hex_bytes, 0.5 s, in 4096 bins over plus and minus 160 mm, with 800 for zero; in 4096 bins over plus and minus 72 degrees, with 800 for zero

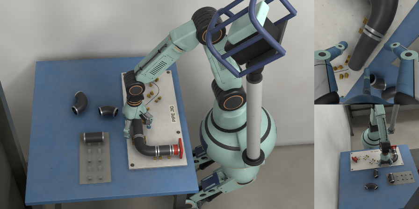R -34 1553 1196, 0 100 -3, -100 0 -8, 95, tips 0 -58 147, 46 27 146, -47 28 146. Camera 2453, 3 76 65, 100 -4 0

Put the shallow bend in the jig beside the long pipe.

8038086C68008008004718007BA80082C80F7F97BE81C802
